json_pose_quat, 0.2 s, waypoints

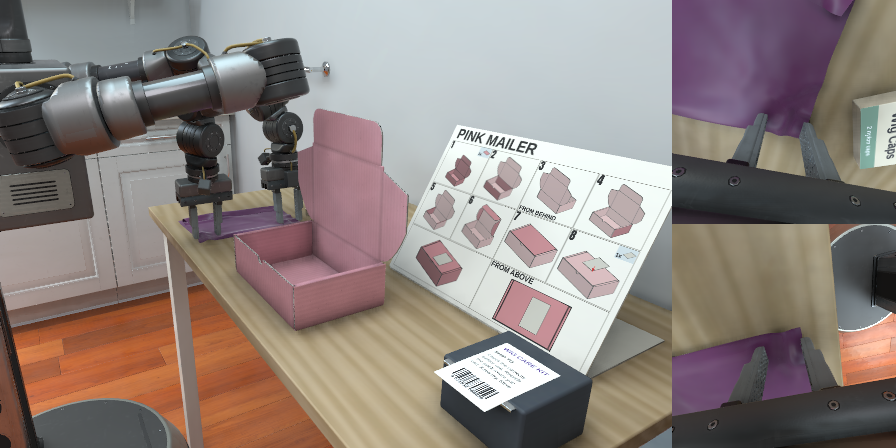R 356 -105 19, 0 8 -100, -100 1 0, 38. L 555 -108 20, 0 -11 -99, 100 -2 0, 38. Base. Camera 69 -1195 425, 46 82 -34, 87 -49 0
{"right": {"position": [0.356, -0.105, 0.019], "rotation": [0.030, -0.702, 0.711, 0.028], "gripper": 0.038}, "left": {"position": [0.555, -0.108, 0.020], "rotation": [0.038, 0.712, 0.700, -0.038], "gripper": 0.038}, "base": [0.000, 0.000, 0.000]}

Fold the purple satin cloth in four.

{"right": {"position": [0.355, -0.097, 0.040], "rotation": [0.034, -0.702, 0.711, 0.034]}, "left": {"position": [0.555, -0.100, 0.039], "rotation": [0.044, 0.712, 0.700, -0.041]}, "base": [0.000, 0.000, 0.001]}
